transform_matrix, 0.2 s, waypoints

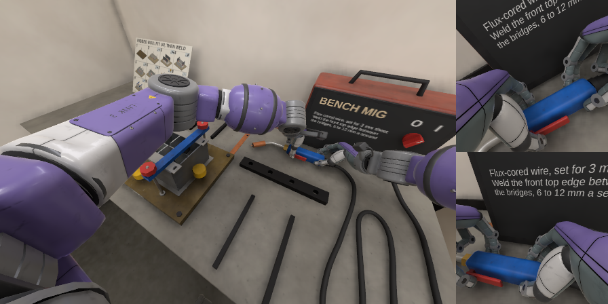R 665 -44 19, 0 61 -79, 100 0 0, 28, tips 16 25 124, 24 68 125, 6 68 125, -10 42 57. L 659 43 21, 0 -12 -99, -100 0 0, 41, tips 15 -19 124, 24 -74 125, 6 -75 125, -10 -40 64. Base. Camera 171 42 439, 60 36 -71, 52 -85 0
right matrix: -0.003 1.000 -0.003 0.665 0.794 0.005 0.608 -0.044 0.608 0.000 -0.794 0.019; gripper: 0.028; thumb: 0.016 0.025 0.124; index: 0.024 0.068 0.125; middle: 0.006 0.068 0.125; ring: -0.010 0.042 0.057
left matrix: 0.004 -1.000 0.001 0.659 -0.993 -0.004 -0.119 0.043 0.119 -0.001 -0.993 0.021; gripper: 0.041; thumb: 0.015 -0.019 0.124; index: 0.024 -0.074 0.125; middle: 0.006 -0.075 0.125; ring: -0.010 -0.040 0.064
base: 0.000 0.000 0.000

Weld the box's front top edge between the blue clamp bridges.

right matrix: -0.002 1.000 -0.003 0.663 0.794 0.004 0.607 -0.044 0.607 -0.001 -0.794 0.021; gripper: 0.013; thumb: 0.019 0.061 0.109; index: 0.022 0.049 0.118; middle: 0.006 0.052 0.118; ring: -0.010 0.042 0.056
left matrix: 0.003 -1.000 0.001 0.658 -0.993 -0.003 -0.119 0.044 0.119 -0.001 -0.993 0.024; gripper: 0.026; thumb: 0.016 -0.029 0.122; index: 0.023 -0.067 0.124; middle: 0.006 -0.068 0.123; ring: -0.010 -0.040 0.061
